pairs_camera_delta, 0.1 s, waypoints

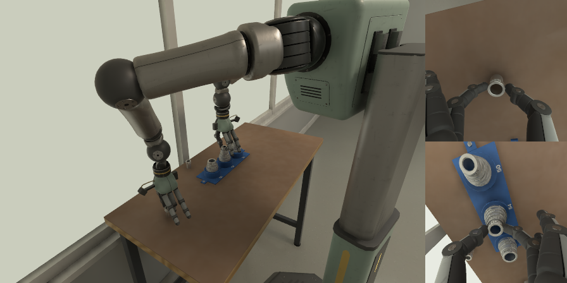R 55 22 1171, 6 90 43, 63 30 -72, 22, tips 0 -22 144, 23 78 145, 0 18 146, -23 79 145. L -162 240 898, 6 90 42, -64 -29 71, 29, tips 0 25 145, 23 -101 130, 0 -22 147, -23 -101 131. Base. Camera 645, -5 -90 -44

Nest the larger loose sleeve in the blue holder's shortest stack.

R: position x=+0 y=+0 z=+0 rotation rx=+0.4 ry=-0.2 rz=+0.2 grip=-15 thumb thumb_x=+0 thumb_y=+9 thumb_z=-3 index index_x=+0 index_y=+0 index_z=+0 middle middle_x=+0 middle_y=-12 middle_z=-4 ring ring_x=+0 ring_y=+0 ring_z=+0 | L: position x=+0 y=-1 z=+0 rotation rx=+0.3 ry=+0.2 rz=+0.0 grip=-17 thumb thumb_x=+0 thumb_y=-8 thumb_z=-2 index index_x=+0 index_y=+4 index_z=+3 middle middle_x=+0 middle_y=+12 middle_z=-4 ring ring_x=+0 ring_y=+3 ring_z=+3 | base forward=+0 left=+0 turn_left=+0.0
